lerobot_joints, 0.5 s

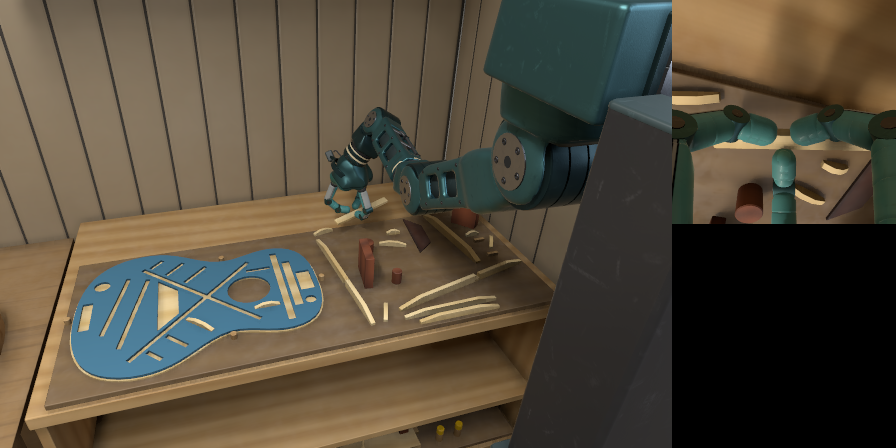R joints 2 52 50 34 -88 101, 676 25 55, 12 -10 -99, -22 -97 7, 17, tips 0 -15 135, 12 7 135, -18 10 138. Torso joints 666. Base. Camera -330 361 665, 82 -24 -52, -28 -96 0
{"j1.pos": 2.1, "j2.pos": 52.2, "j3.pos": 49.6, "j4.pos": 34.0, "j5.pos": -87.6, "j6.pos": 100.6, "grip.pos": 11, "thumb_x.pos": 0.0, "thumb_y.pos": -14.7, "thumb_z.pos": 135.0, "index_x.pos": 12.4, "index_y.pos": 7.2, "index_z.pos": 135.1, "middle_x.pos": -18.1, "middle_y.pos": 10.5, "middle_z.pos": 137.5, "t1.pos": 666.0, "forward.pos": 0.0, "left.pos": 0.0, "turn_left.pos": 0.0}

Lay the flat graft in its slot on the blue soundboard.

{"j1.pos": -6.3, "j2.pos": 41.9, "j3.pos": 73.0, "j4.pos": 19.7, "j5.pos": -106.3, "j6.pos": 59.5, "grip.pos": 1, "thumb_x.pos": 0.0, "thumb_y.pos": -13.7, "thumb_z.pos": 134.3, "index_x.pos": 10.0, "index_y.pos": 6.0, "index_z.pos": 133.9, "middle_x.pos": -11.1, "middle_y.pos": 6.5, "middle_z.pos": 132.5, "t1.pos": 666.0, "forward.pos": -0.2, "left.pos": 0.0, "turn_left.pos": 0.0}
